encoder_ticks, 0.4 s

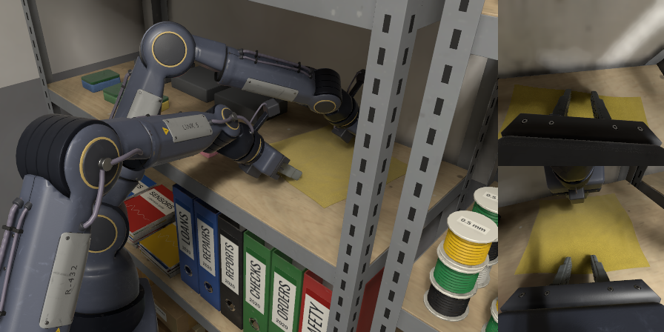R joints -76 58 -19 70 -35 32 56, 423 351 965, 65 42 -64, 54 -84 0, 36. L joints 16 24 2 80 -53 34 45, 619 475 965, 59 38 -71, 55 -84 0, 38. Torso joints 389. Camera 332 -462 1485, 1 85 -53, 100 0 1
1182,2706,1835,2845,1655,2408,2680,36,2235,2318,2076,2955,1446,2438,2558,38,389

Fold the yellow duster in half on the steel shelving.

1182,2711,1834,2846,1655,2405,2682,36,2235,2323,2074,2955,1444,2437,2559,36,388
